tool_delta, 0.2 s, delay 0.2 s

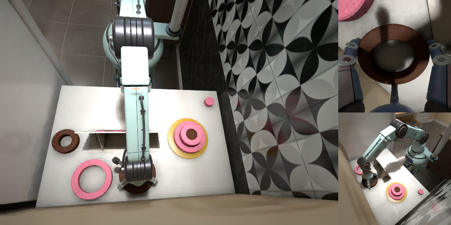R 0 772 51, 0 100 0, 81 0 59, 142, tips 0 -85 145, 69 40 147, -69 39 147. Base. Camera 792, 15 91 40, 99 -17 0

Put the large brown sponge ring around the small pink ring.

R499499495500500500489t500509503i486492504m513493504
